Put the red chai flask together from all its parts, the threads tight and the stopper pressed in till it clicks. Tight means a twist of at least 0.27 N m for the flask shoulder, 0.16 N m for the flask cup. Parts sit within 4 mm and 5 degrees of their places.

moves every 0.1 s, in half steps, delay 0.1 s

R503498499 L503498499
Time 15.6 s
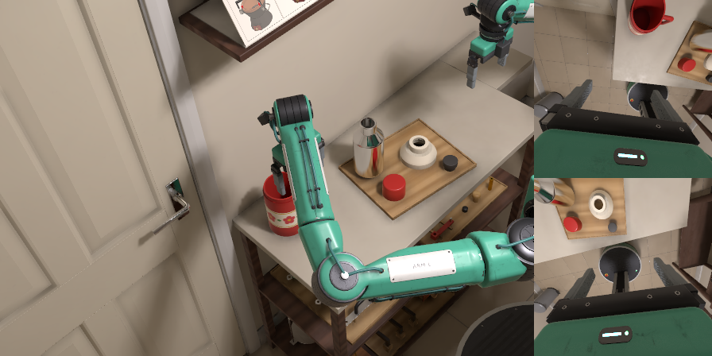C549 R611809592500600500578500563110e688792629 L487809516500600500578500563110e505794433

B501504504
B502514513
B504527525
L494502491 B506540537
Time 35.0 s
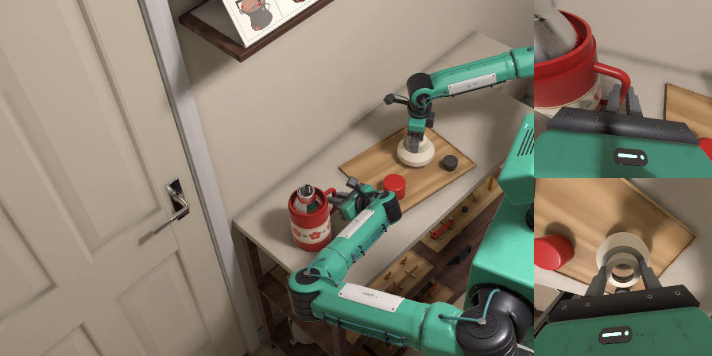C549 R569881605499600500527500596058e661809605 L504883559436547561569499572012e489834450

R430416443502488501500
R424418437499488502500
R423420436499490502500
R421426435501490503500
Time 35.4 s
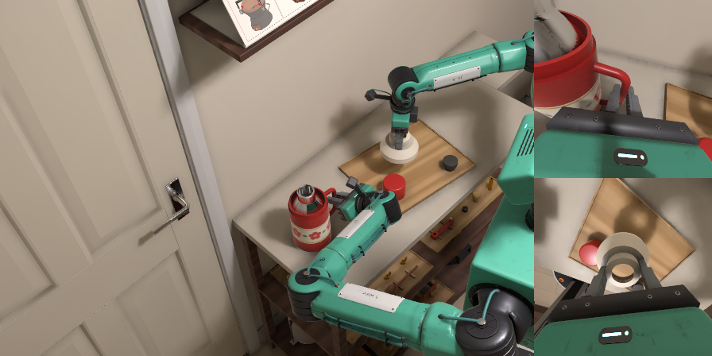C549 R553864592498600500519500598058e646804607 L504883559436547561569500572012e489834450

R419428431501488503500e405468500
R419432431501488503500
R417436430500488504500
R415440429500488504500
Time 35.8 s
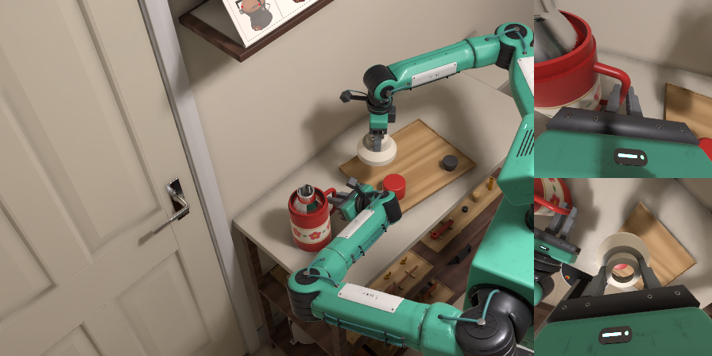C549 R534849578496600500510500600058e625798606 L504883559436547561569499572012e489834450

R414442427501488503500
R414446427501488503500e398468470
R413450425501488503500
R411458424500488504500
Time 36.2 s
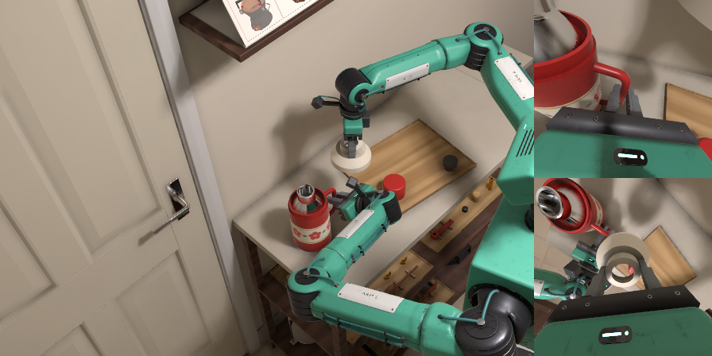C549 R515838562494600500501500600058e603791600 L504883559436547561569499572012e489834450

R410468422500488504500
R406488420500490504500
R410510422502490504500
R430538438502490504500e428514453
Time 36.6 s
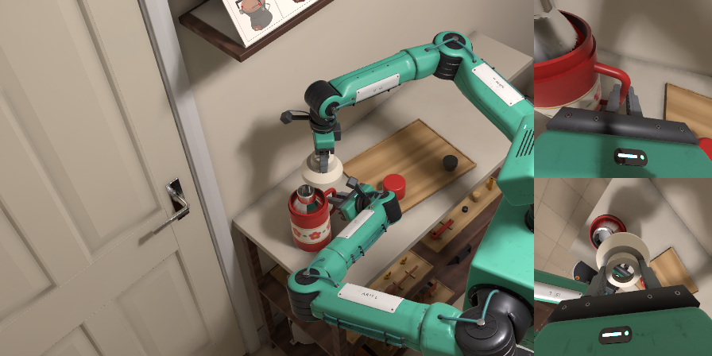C549 R494835546492600499492500600058e581790589 L504883559436547561569500572012e489834450

R457560460500490504500e455528473
R481554481e482528491
R496536495501496503500e492522497
R503516499e497514501
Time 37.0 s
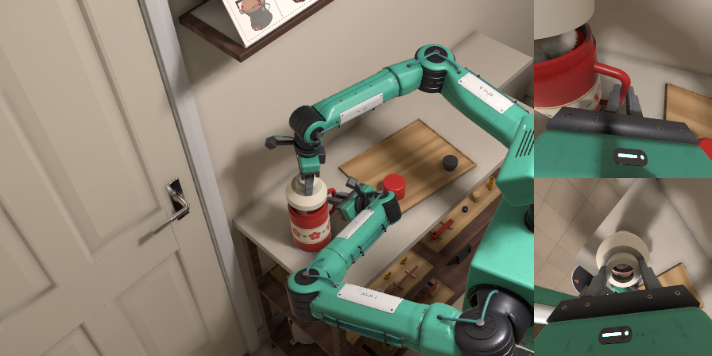C549 R488846541490600499487500599058e575794585 L504883559436547561569500572012e489834450

R503504499500500500500 L501496498499500502500
hold
hold
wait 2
R502498497
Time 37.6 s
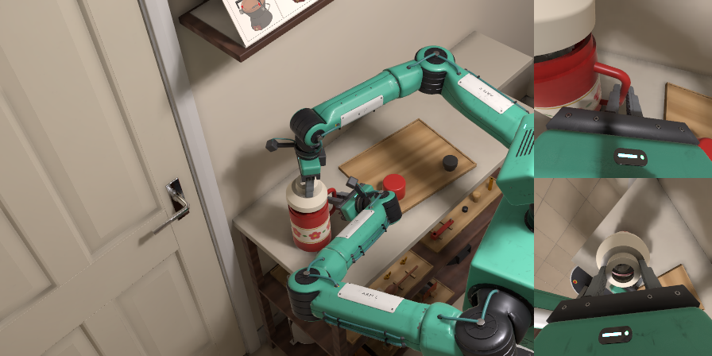C549 R488847541491600499487500599058e576795585 L504883559436547561569500572012e489833450

R504498498
hold
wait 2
R502504494
R504510491
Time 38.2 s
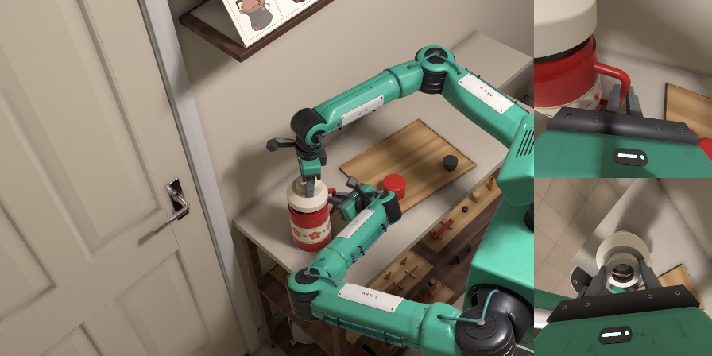C549 R488847541491600499487500599058e576795586 L504883559436547561569500572012e489833450

R504510493
R502506497
R495502497
R491500496
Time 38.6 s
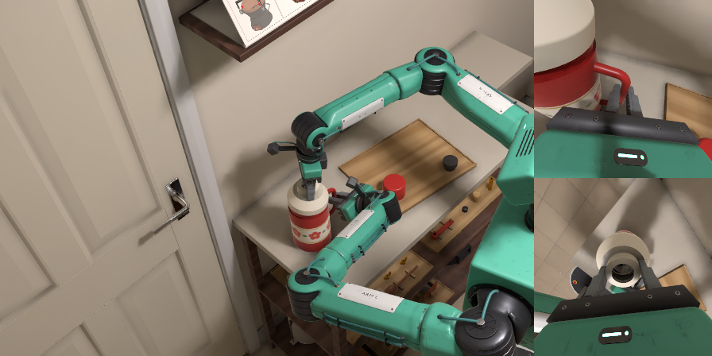C549 R488849540491600499487500599058e575796585 L504883559436547561569500572012e489833450

R491498496499500497500
R493498496500500496500
R495500497503500492500
R499500497502500489500
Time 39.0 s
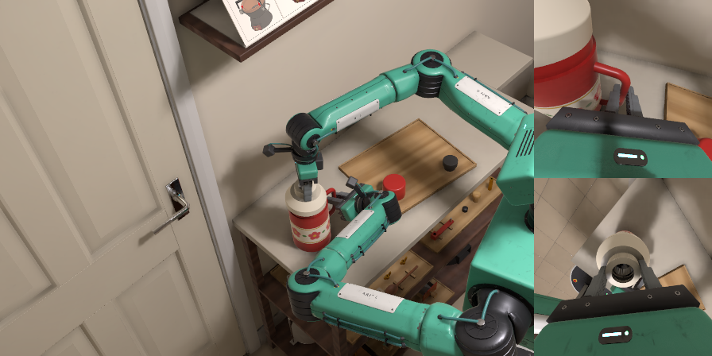C549 R487850540495600499487500599058e572796583 L504883559436547561569500572012e489833450

R501498498500500488500
R501500498502500489500
R499500497503500492500
R501500498502500494500
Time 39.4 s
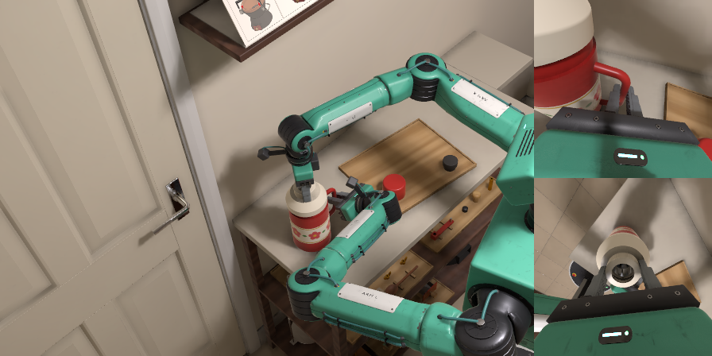C549 R487850540503600500487500599058e569796580 L504883559436547561569500572012e489833450

R507500497
R511500498
R510500499500500504500
R508500498498500506500
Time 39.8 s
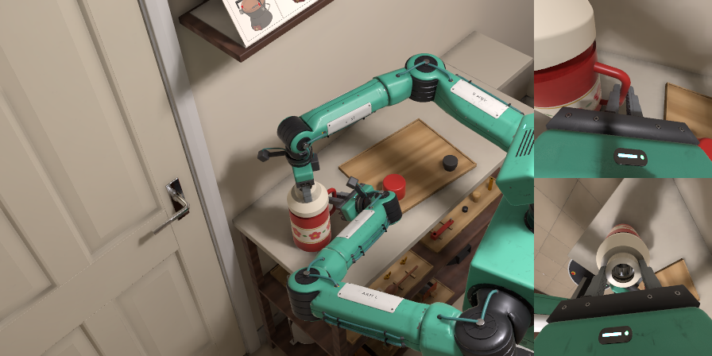C549 R488851540503600500487500599058e570796581 L504883559436547561569500572012e489834451

R504502498498500506500
R499504497
hold
hold
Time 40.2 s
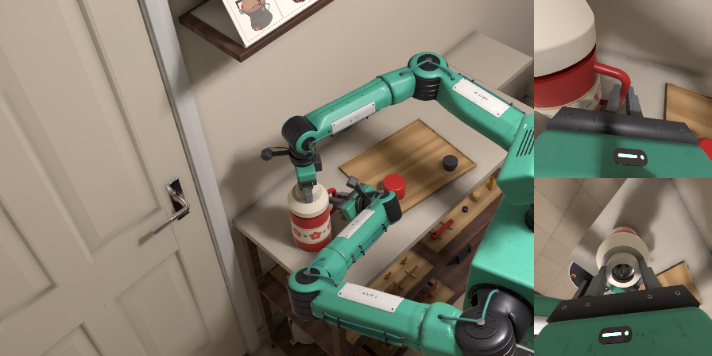C549 R488852540500600500487500599058e571796582 L504883559436547561569500572012e489834450

hold
hold
R501502498500500500505
R501504498500508500500
R501504498500548500500
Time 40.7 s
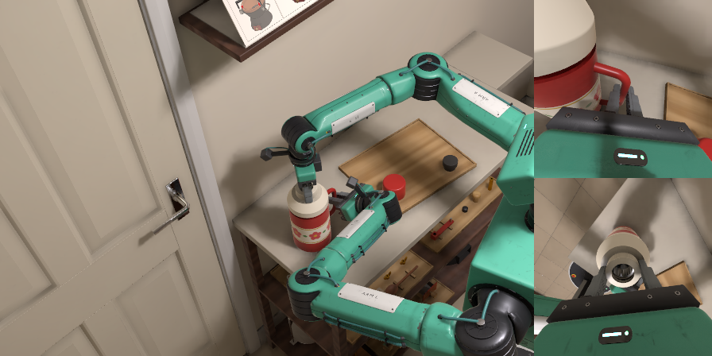C549 R488852540500600500487500599058e571796582 L504883559436547561569500572012e489834450

R501506498500590500500
R501506498500610500500
R501506498500614500500e499490497
R501506498500614500500
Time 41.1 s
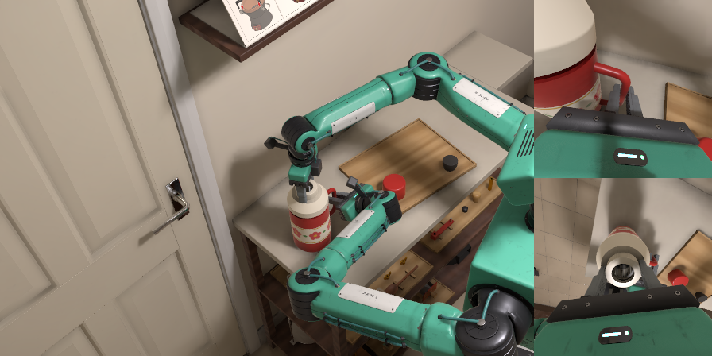C549 R488852540500600500551500586058e571795582 L504883559436547561569500572012e489834450

R501506498500612500500
R503506499500612500500
R504506498500614500500
R504506498500614500500
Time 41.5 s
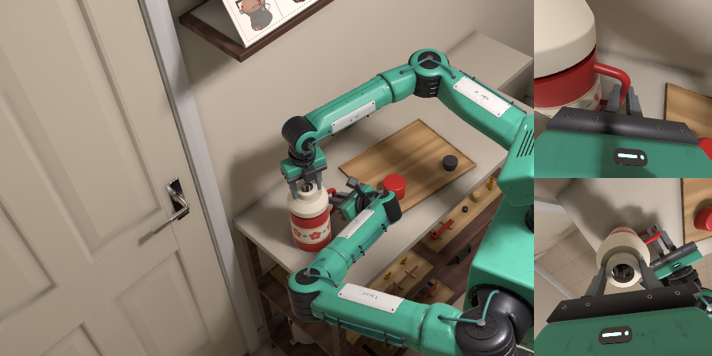C549 R488852540500600500598500519058e571793582 L504883559436547561569500572012e489834450

R504506498500614500500
R504506498498614499500e498490496
R504506498498612499500
R502506497498612499500
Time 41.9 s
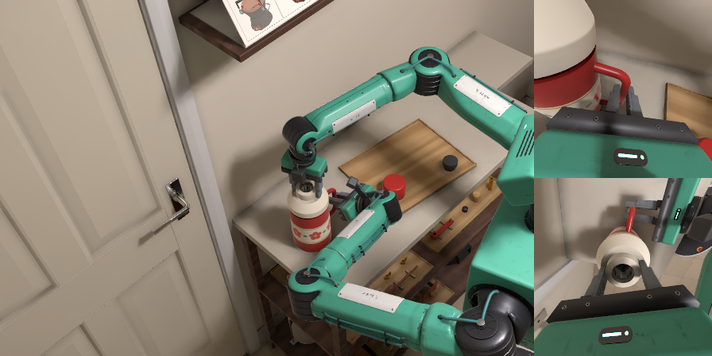C549 R488852540500600500578500438058e572790581 L504883559436547561569500572012e489834451

R502504497498614499500
R502506497498614499500
R503506495498614499500
R503506495498614499500
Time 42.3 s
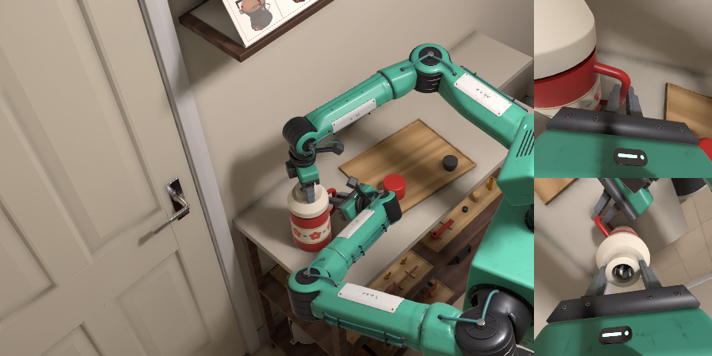C549 R488852540500600500505500400058e572788581 L504883559436547561569500572012e489834450

R503506495498614499500
R503506495498614499500e495488492
R502506497498614499500
R502506497498612499500
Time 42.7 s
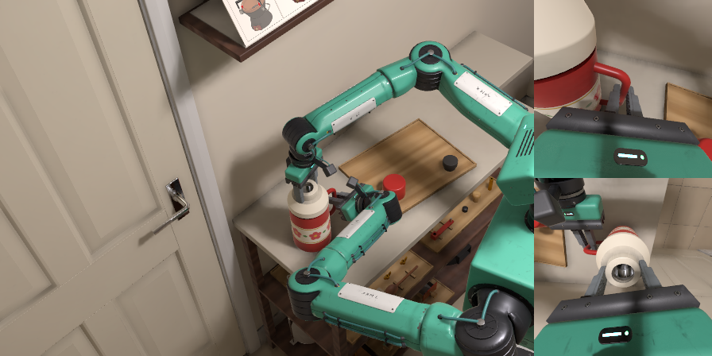C549 R488852540500600500428500430058e571785580 L504883559436547561569500573012e489834451

R500506496498614499500
R500506496500614500500
R502506497500614500500
R502506497500614500500e497484491
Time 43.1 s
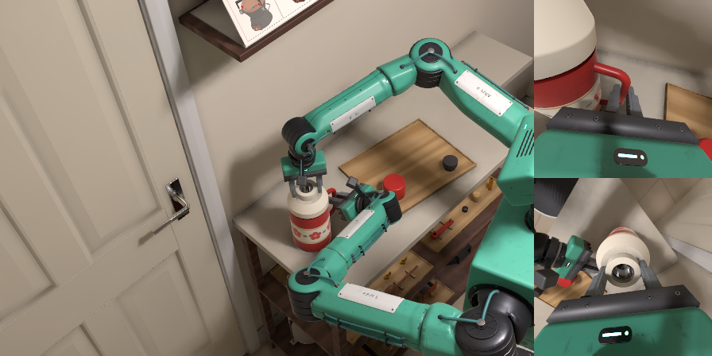C549 R488852540500600500400500508058e571782578 L504883559436547561569500573012e489834450

R501506498500604500500
R502502497500566500500
R502500497500526500520
R502498497
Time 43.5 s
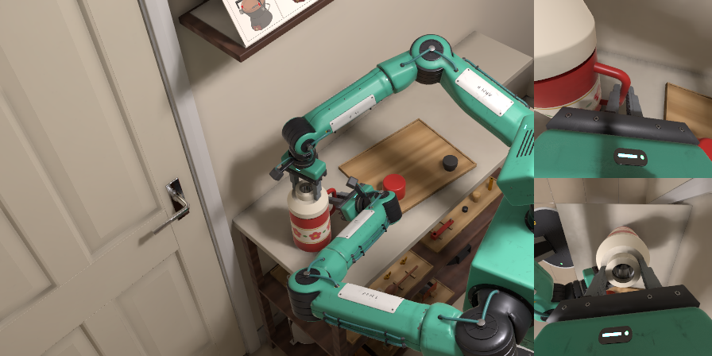C549 R488852540500600500423500564058e571778577 L504883559436547561569500573012e489834450

hold
hold
R501496498500492500500
R501492498500452500500
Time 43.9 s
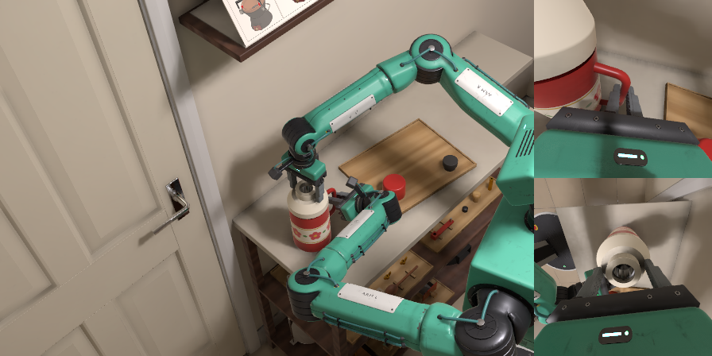C549 R488852540500600500423500564078e571778577 L504883559436547561569500573012e489834450

R503486499500410500500
R504488498500392500500
R504494498500390500500
R501498498500388500500
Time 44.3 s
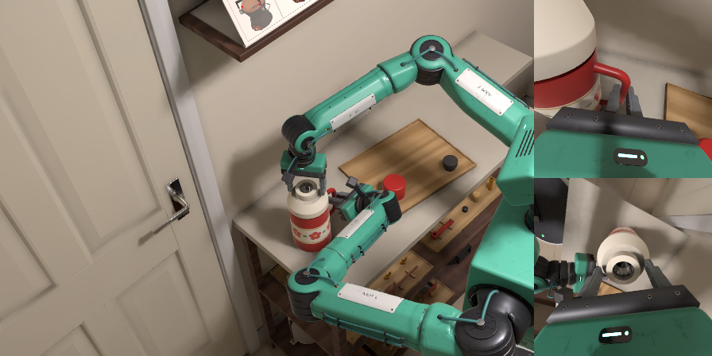C549 R488851540500600500400500503078e572782579 L504883559436547561569500572012e489834450

R501500498500388500500
R501498498499388502500e496516502
R502498497499390502500
R502496497502388501500
